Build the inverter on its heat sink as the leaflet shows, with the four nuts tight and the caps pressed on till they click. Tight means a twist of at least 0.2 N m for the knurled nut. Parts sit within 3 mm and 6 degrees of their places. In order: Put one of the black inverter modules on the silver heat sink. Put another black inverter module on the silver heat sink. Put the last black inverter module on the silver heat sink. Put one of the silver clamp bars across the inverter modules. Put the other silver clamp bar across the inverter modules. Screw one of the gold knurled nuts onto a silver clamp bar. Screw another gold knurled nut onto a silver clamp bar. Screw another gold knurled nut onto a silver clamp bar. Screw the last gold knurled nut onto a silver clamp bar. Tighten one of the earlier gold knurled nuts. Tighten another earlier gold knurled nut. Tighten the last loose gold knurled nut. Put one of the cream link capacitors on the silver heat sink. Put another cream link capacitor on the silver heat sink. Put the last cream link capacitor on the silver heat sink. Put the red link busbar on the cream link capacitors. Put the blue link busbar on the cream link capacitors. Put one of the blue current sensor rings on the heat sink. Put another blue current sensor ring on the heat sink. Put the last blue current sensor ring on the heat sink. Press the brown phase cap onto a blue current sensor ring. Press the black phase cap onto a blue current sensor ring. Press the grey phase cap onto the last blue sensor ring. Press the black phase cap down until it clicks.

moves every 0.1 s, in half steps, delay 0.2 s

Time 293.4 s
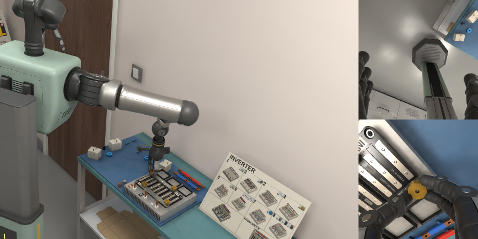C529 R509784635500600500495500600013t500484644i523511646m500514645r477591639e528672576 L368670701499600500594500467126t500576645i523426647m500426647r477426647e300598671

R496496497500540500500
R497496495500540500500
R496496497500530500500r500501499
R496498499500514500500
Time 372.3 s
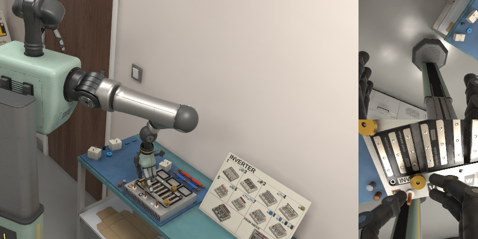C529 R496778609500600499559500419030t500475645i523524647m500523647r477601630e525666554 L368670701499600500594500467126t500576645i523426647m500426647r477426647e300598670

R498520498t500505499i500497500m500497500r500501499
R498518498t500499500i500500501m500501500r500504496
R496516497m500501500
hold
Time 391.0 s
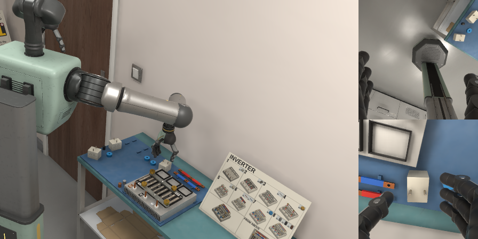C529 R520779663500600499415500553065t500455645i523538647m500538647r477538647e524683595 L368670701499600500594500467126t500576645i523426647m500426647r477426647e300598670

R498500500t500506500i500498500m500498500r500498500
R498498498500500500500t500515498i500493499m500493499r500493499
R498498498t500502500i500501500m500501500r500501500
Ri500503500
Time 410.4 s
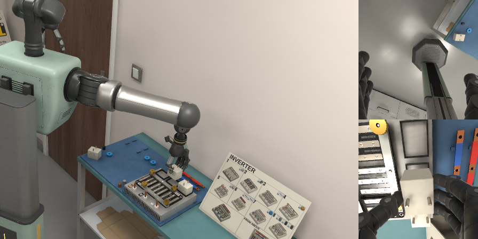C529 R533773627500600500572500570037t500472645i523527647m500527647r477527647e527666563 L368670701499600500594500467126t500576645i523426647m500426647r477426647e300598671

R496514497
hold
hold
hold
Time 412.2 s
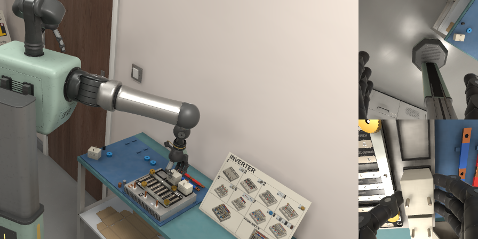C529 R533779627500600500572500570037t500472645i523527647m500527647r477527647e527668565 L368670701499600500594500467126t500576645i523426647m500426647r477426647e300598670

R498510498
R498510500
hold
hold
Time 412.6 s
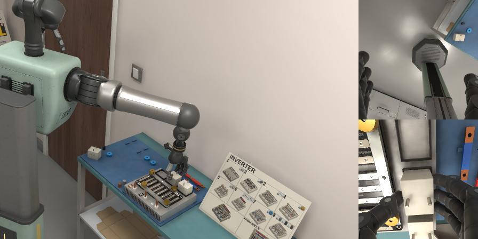C529 R533782627500600500572500570037t500472645i523527647m500527647r477527647e527669566 L368670701499600500594500467126t500576645i523426647m500426647r477426647e300598670

hold
R496500499t500509498i500495499m500495499r500495499
Rt500501500i500499500m500499500r500499500
Rt500499500i500501500m500501500r500501500
hold
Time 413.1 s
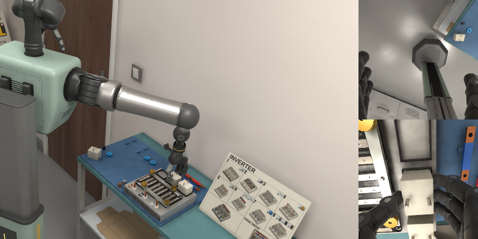C529 R533782627500600500572500570037t500472645i523527647m500527647r477527647e527669566 L368670701499600500594500467126t500576645i523426647m500426647r477426647e300598671

Rt500500499i500501500m500501500r500501500
Rt500499500i500502500m500502500r500502500
Rt500496500i500505500m500505500r500505500
Rt500495500i500504500m500504500r500504500
Rt500497500i500503500
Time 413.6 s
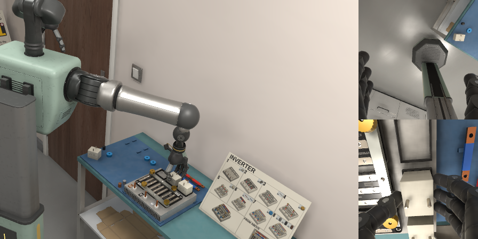C529 R532782627500600500572500570043t500469645i523530647m500530647r477530647e527669566 L368670701499600500594500467126t500576645i523426647m500426647r477426647e300598671

hold
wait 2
R498494498
R498490498
R498478500
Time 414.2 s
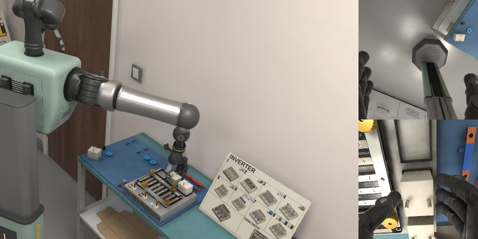C529 R532782627500600500572500570048t500466645i523532647m500532647r477532647e527669566 L368670701499600500594500467126t500576645i523426647m500426647r477426647e300598670

R496462501
R487454505
R471456511500498500500
R452462523500494500500t500496500i500503500m500503500r500504500
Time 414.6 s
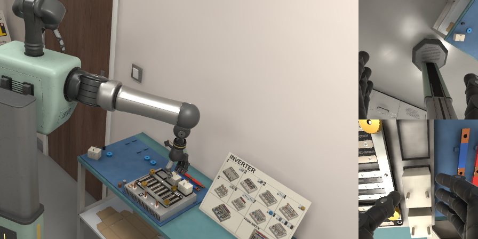C529 R531776627500600500572500570048t500466645i523532647m500532647r477532647e527667563 L368670701499600500594500467126t500576645i523426647m500426647r477426647e300598670

R430478533498490500500t500495500i500504500m500505500r500505500
R416492540498490500500i500504500r500504500e507508548
R409498545500488500500e505506564
R407500546500488500500m500501500e503514568
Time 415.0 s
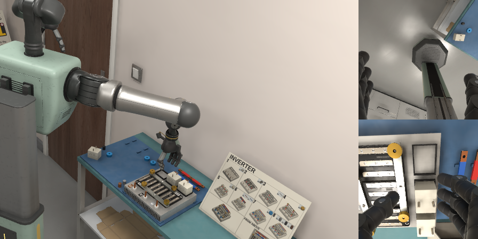C529 R518771634500600500567500574055t500463645i523536647m500536647r477536647e528667569 L368670701499600500594500467126t500576645i523426647m500426647r477426647e300598670

R405500544500488500500e499518573
R404502542500488500500e496516579
R407500544500488500500
R405502546500488502500
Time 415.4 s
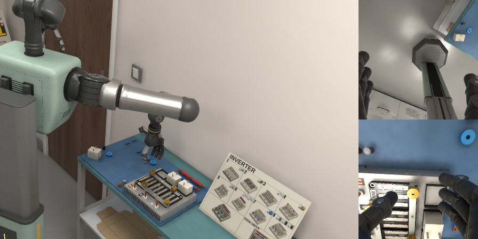C529 R498771644501600500560500580057t500462645i523537647m500537647r477537647e528670585 L368670701499600500594501467126t500576645i523426647m500426647r477426647e300598670

R405504546500488502500
R408506542500488500500
R408508542502488500500e465518593
R407510544502488500500e457502601
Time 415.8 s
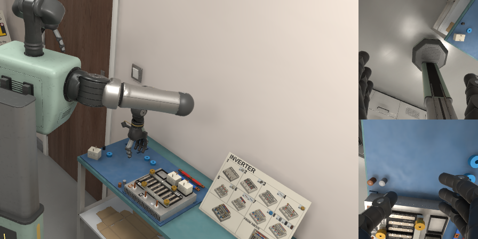C529 R477772654500600499553500585057t500462645i523537647m500537647r477537647e523676604 L368670701499600500594500467126t500576645i523426647m500426647r477426647e300598670

R409510545500488500500e451500600
R407510544500488500500e442512594
R408512542500488500500e438518585
R410512543502488500500
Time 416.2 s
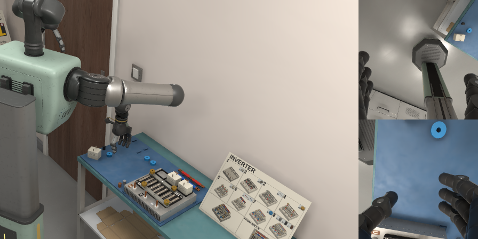C529 R457775665500600500544500590057t500462645i523537647m500537647r477537647e512677626 L368670701499600500594500467126t500576645i523426647m500426647r477426647e300598670

R410512543502488500500
R414512540500488500500
R428514532500490500500
R446514524502494500500
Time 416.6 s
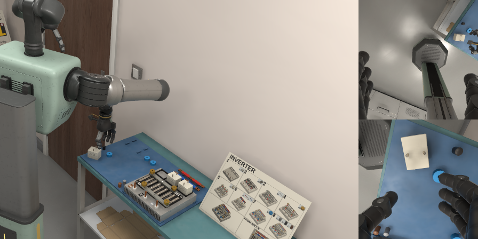C529 R438778674500600499536500593057t500462645i523537647m500537647r477537647e497682642 L368670701499600500594500467126t500576645i523426647m500426647r477426647e300598670

R469512514502496500500
R487506505
R496502499
hold
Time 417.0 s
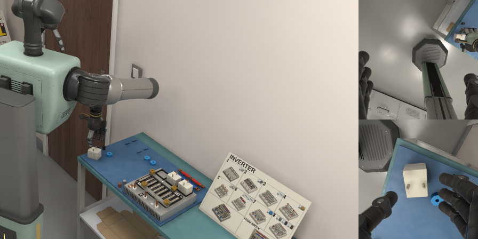C529 R429781678500600500533500595057t500462645i523537647m500537647r477537647e489684647 L368670701500600500594500467126t500576645i523426647m500426647r477426647e300598670

hold
hold
hold
hold
R503500496
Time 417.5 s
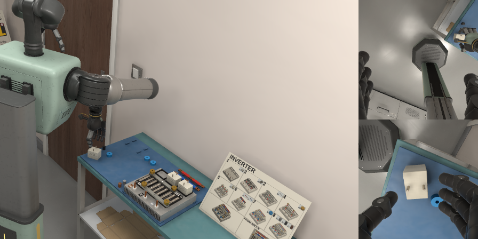C529 R429781678500600500533500594057t500462645i523537647m500537647r477537647e489684646 L368670701500600500594500467126t500576645i523426647m500426647r477426647e300598670

R505500495
hold
hold
hold
R501506496e498498502
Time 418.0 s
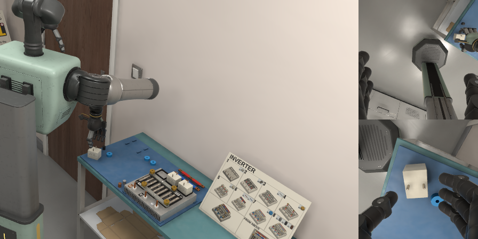C529 R430781678500600500533500594057t500462645i523537647m500537647r477537647e490684646 L368670701500600500594500467126t500576645i523426647m500426647r477426647e300598670

R502516492e498504500
R502526492e498512498
R501534494
R501536494
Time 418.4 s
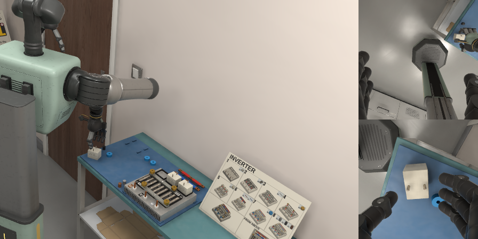C529 R430784677500600500533500594057t500462645i523537647m500537647r477537647e489685646 L368670701500600500594500467126t500576645i523426647m500426647r477426647e300598670

R501534496
R500524498
R500514498
R500506498
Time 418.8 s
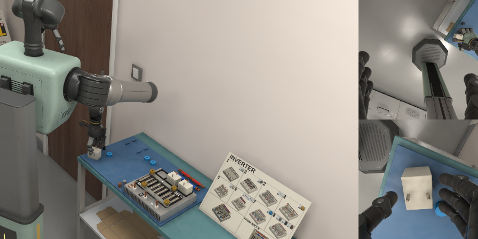C529 R430791677500600500533500595057t500462645i523537647m500537647r477537647e488690645 L368670701500600500594500467126t500576645i523426647m500426647r477426647e300598670

hold
hold
Rt500502500i500498500m500498500r500498500
Rt500505500i500495500m500495500r500495500
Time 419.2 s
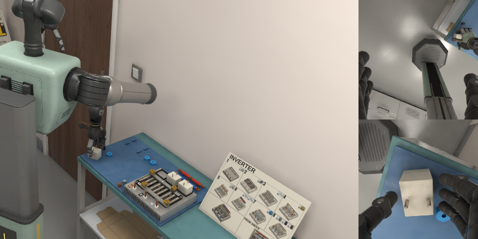C529 R430793677500600500533500594057t500462645i523536647m500537647r477536647e488690645 L368670701500600500594500467126t500576645i523426647m500426647r477426647e300598670

Rt500508500i500491500m500491500r500491500
Rt500511500i500490500m500489500r500490500
Rt500506499i500497499m500497499r500497499
Rt500500501i500499500m500499500r500499500
Rt500499500i500497500r500497500
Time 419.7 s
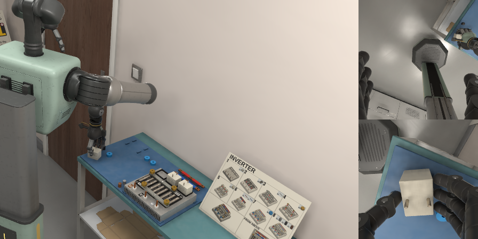C529 R430793677500600500533500594040t500470645i523528647m500528646r477528646e488690645 L368670701500600500594500467126t500576645i523426647m500426647r477426647e300598670

Rt500509498i500494499m500495499r500495499
Rt500520494i500490498m500489498r500490498
Rt500527490i500486496m500486496r500486496
Rt500525491
Ri500486496r500486496
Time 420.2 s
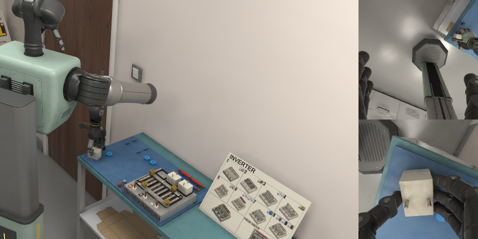C529 R430793677500600500533500594037t500472644i523526646m500526646r477526646e488690645 L368670701500600500594500467126t500576645i523426647m500426647r477426647e300598670

R500496498t500522493m500487497
R500492498t500521493i500487497m500488497r500487497
R500488498
R500474498i500488497r500488497
R500462498t500520494
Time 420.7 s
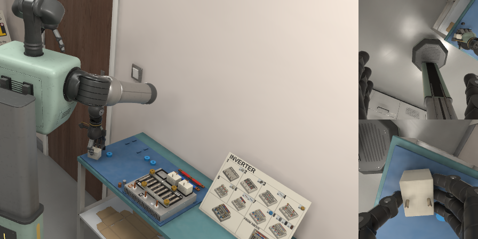C529 R430792677500600500533500594036t500472644i523526646m500526646r477526646e488690645 L368670701500600500594500467126t500576645i523426647m500426647r477426647e300598670

R500460498m500489498
R500468498
R500480498
hold
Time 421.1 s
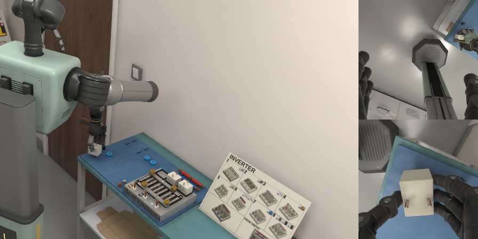C529 R430785677500600500533500594036t500472644i523526647m500526646r477526646e490686645 L368670701500600500594500467126t500576645i523426647m500426647r477426647e300598670

Rt500519494i500489497m500490497r500489497
Rt500518494i500490497r500490497
R500498498
R511496494500502500500t500518495
R527492487500504500500
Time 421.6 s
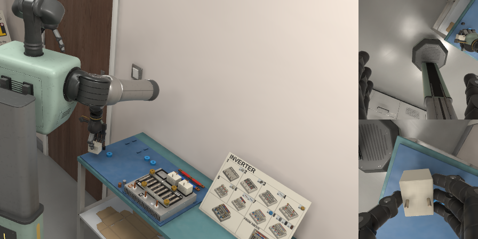C529 R430784677500600500533500594036t500472644i523526646m500526646r477526646e490686645 L368670701500600500594500467126t500576645i523426647m500426647r477426647e300598670

R549484477500508500500e542484472
R568480469500510500500e557478459
R581478463500512500500e566476446
R590474461500514500500e570474435
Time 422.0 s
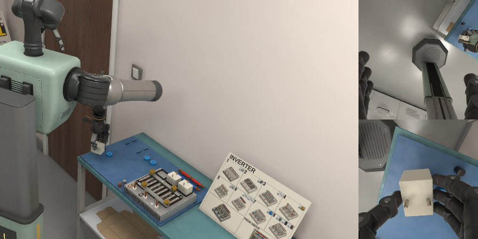C529 R438782674500600500537500593037t500471645i523526646m500526646r477526646e499683639 L368670701500600500594500467126t500576645i523426647m500426647r477426647e300598670

R592474459500514500500e568474428
R590474459500514500500e560476424
R592474459498514500500e555476421
R592476461498512500500e549474420
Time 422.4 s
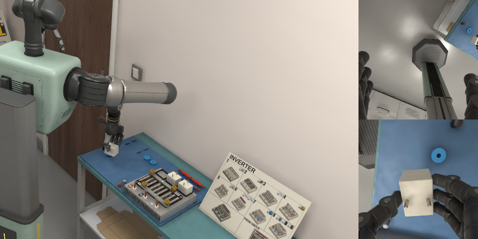C529 R458777666500600500546500589037t500471645i523526646m500526646r477526646e514677623 L368670701500600500594500467126t500576645i523426647m500426647r477426647e300598670

R592480461500514500500e541474420
R590482461500514500500
R592482459500514500500
R592484459500514500500
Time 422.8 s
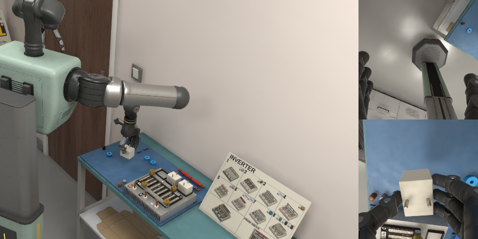C529 R478772658500600500555500583037t500471645i523526646m500526646r477526646e524672604 L368670701500600500594500467126t500576645i523426647m500426647r477426647e300598670

R592486459498514498500
R592488459498514498500
R592488461500514500500
R585488464500514500500
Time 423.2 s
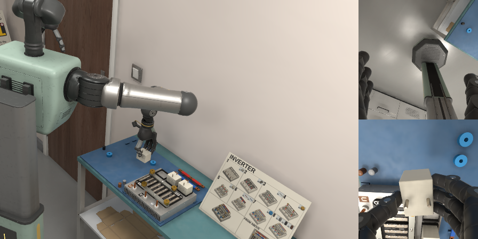C529 R499769649500600500564500577037t500471645i523526646m500526646r477526646e528668586 L368670701500600500594500467126t500576645i523426647m500426647r477426647e300598670

R571496470500512498500
R552508476500508498500
R530522484
R514530493500502500500
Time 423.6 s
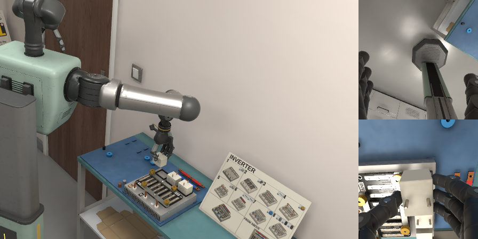C529 R517768642500600500571500571037t500471645i523526646m500526646r477526646e528667575 L368670701499600500594500467126t500576645i523426647m500426647r477426647e300598670

R503534496e500506512
R496532497e500502518
R496522499500500498500e500508512
R498512500e500506510
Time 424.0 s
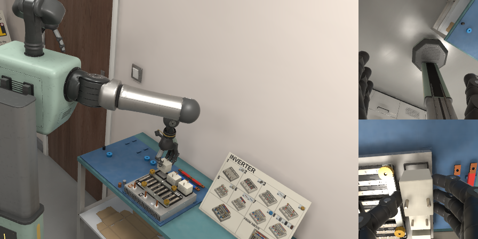C529 R520776640500600500572501570037t500471645i523526646m500526646r477526646e528668577 L368670701499600500594500467126t500576645i523426647m500426647r477426647e300598670

Re499504504
R498498500
hold
hold
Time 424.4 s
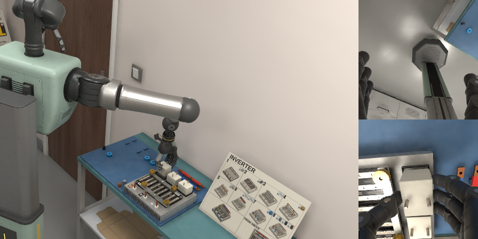C529 R520778641500600500572500570037t500471645i523526646m500526646r477526646e528669577 L368669701499600500594500467126t500576645i523426647m500426647r477426647e300598670

hold
hold
R496496499
R494496499
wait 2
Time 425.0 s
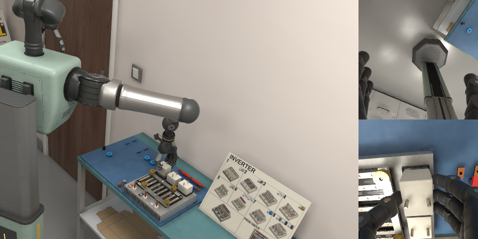C529 R519779641500600500572500570037t500471645i523526646m500526646r477526646e528669578 L368670701499600500594500467126t500576645i523426647m500426647r477426647e300598671

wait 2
R496500497
R496504497
R496506497
R496508499
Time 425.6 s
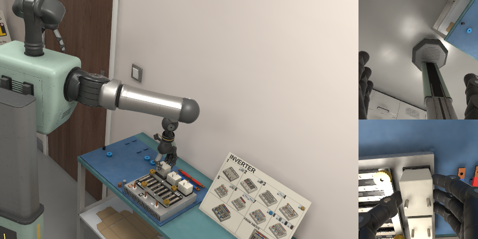C529 R519779641500600500572500570037t500471645i523526646m500526646r477526646e528670578 L368670701499600500594500467126t500576645i523426647m500426647r477426647e300598670

R496510499
R498510500
R496510499
hold
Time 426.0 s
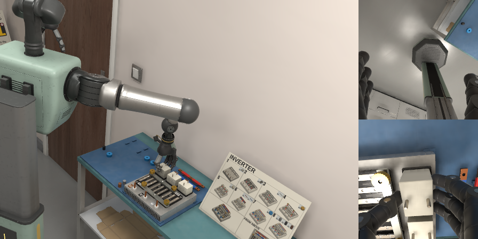C529 R519781640500600500572500569037t500471645i523526646m500526646r477526646e528670578 L368670701499600500594500467126t500576645i523426647m500426647r477426647e300598671

Rt500519494r500490498
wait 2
Rt500510498i500495499m500495499r500495499
Rt500499500i500499500m500499500r500500499
Ri500501500m500501500r500501500
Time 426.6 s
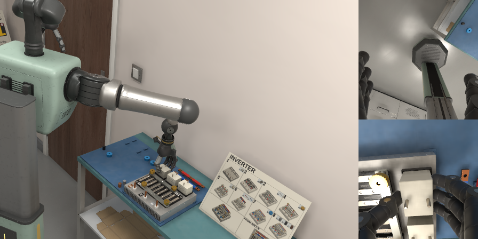C529 R519782641500600500572500570039t500470645i523527646m500527646r477527646e528671579 L368670701499600500594500467126t500576645i523426647m500426647r477426647e300598671

hold
Rt500499500i500501500m500501500r500501500
Ri500501500m500501500r500501500
Rt500496500i500504500m500504500r500504500
hold
Rr500503500
Rt500499500i500502500m500502500r500502500
hold
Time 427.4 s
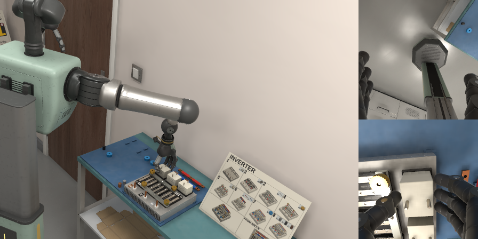C529 R519783641500600500572500570048t500466645i523532646m500532646r477532646e528671579 L368670701499600500594500467126t500576645i523426647m500426647r477426647e300598670

hold
R498496500i500501500
R498492500
R498482500
R498466498
R504454501t500503500i500497500m500497500r500497500
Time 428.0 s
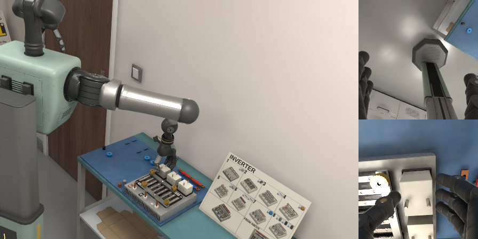C529 R519781641500600500572500570048t500466645i523532646m500532646r477532646e528670578 L368670701499600500594500467126t500576645i523426647m500426647r477426647e300598671

R513450505t500507500i500493500m500493500r500493500
R531464510t500510500i500490500m500490500r500490500
R555480519t500512500i500489500m500489500r500489500
R573500523t500504499i500499500m500499500r500499500e500496529
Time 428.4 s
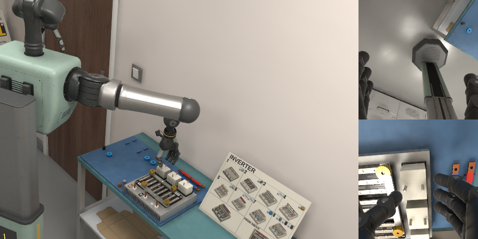C529 R523772642500600500572500570037t500471645i523527646m500526646r477526646e528668576 L368670701499600500594500467126t500576645i523426647m500426647r477426647e300598670

R580516527t500512497i500494499m500494499r500494499
R584526527t500502500i500498500m500498500r500498500
R581532525t500502500i500498500m500499500r500499500
R569538520t500510497i500494499m500494499r500494499
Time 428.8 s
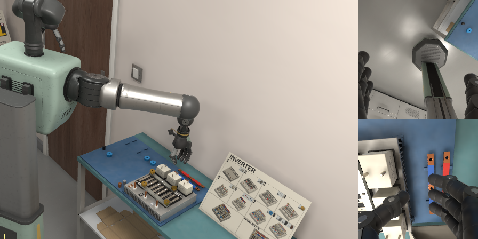C529 R541775648500600500572501570021t500481644i523520646m500520646r477520646e528669584 L368670701499600500594500467126t500576645i523426647m500426647r477426647e300598670

R554544515t500500501i500498500m500498500r500498500
R533546509t500505499i500497499m500497499r500497499
R514546503t500496502i500501501m500501501r500501501
R502542498
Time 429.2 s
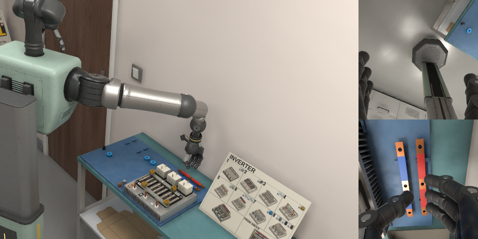C529 R554785652499600500572501569015t500484644i523517646m500517646r477517646e526674595 L368670701499600500594500467126t500576645i523426647m500426647r477426647e300598670

R498528500
R498514500
hold
Rt500499500
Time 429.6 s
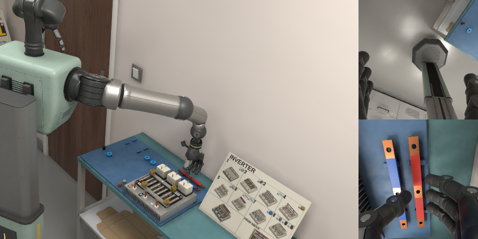C529 R554792652500600500572500570019t500481645i523518647m500518647r477518647e524678598 L368670701499600500594500467126t500576645i523426647m500426647r477426647e300598670

hold
hold
R496506499
R496514501
R496522501
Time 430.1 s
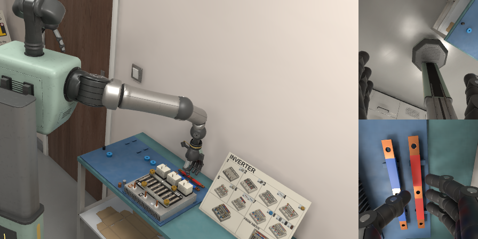C529 R554793652500600500572500569020t500481645i523518647m500518647r477518647e524679598 L368670701499600500594500467126t500576645i523426647m500426647r477426647e300598670

R494526499
R496520499e492510519
R496510499
hold
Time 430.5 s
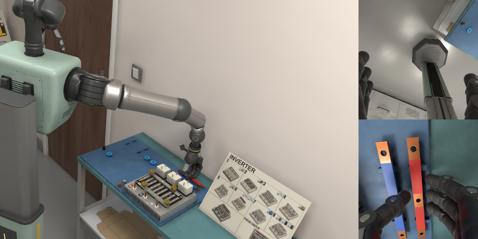C529 R554798653500600500572500569020t500480645i523518647m500518647r477518647e523681601 L368670701499600500594500467126t500576645i523426647m500426647r477426647e300598670

hold
R498498498t500501500i500498500m500498500r500498500
Rt500504500i500495500m500495500r500495500
Ri500495500m500495500r500495500
Rt500504500i500494500m500495500r500495500
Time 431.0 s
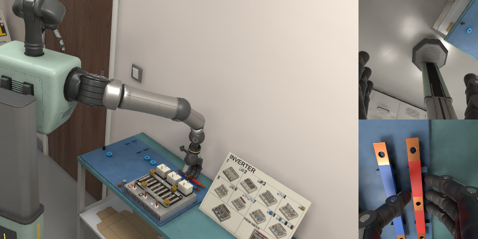C529 R554799653500600500572500569017t500482645i523516647m500516647r477516647e523682601 L368670701499600500594500467126t500576645i523426647m500426647r477426647e300598670

Rt500504500m500496500r500496500
Rt500504499i500498499m500497499r500497499
Rt500514494i500493497m500493497r500493497
Rt500522489i500489495m500489495r500489495
Rt500520490i500490496
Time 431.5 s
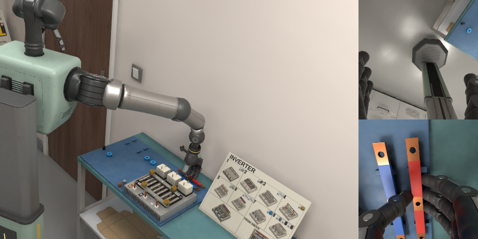C529 R554799653500600500572500569011t500484645i523513647m500513647r477513647e523682601 L368670701499600500594500467126t500576645i523426647m500426647r477426647e300598670

Ri500489496m500489496r500489496
hold
R496492499t500519491
R498486500
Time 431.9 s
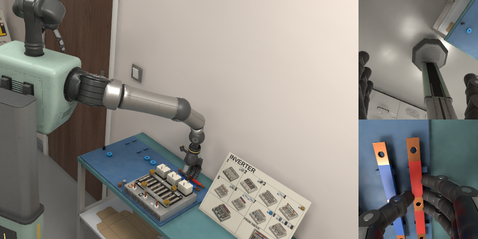C529 R554799653500600500572500569008t500486644i523512647m500512647r477512647e523682601 L368670701499600500594500467126t500576645i523426647m500426647r477426647e300598670

R498472500
R496462499
R496460499m500489495
R496464497t500518491
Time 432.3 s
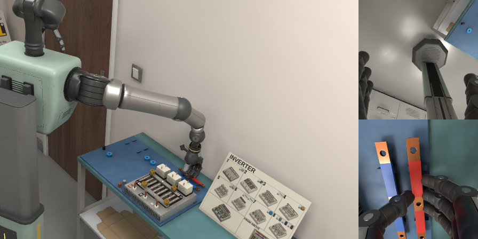C529 R554795653500600500572500569008t500486644i523512647m500512647r477512647e524679599 L368670701499600500594500467126t500576645i523426647m500426647r477426647e300598670

R496478497r500489495
R498492498t500518492
hold
hold
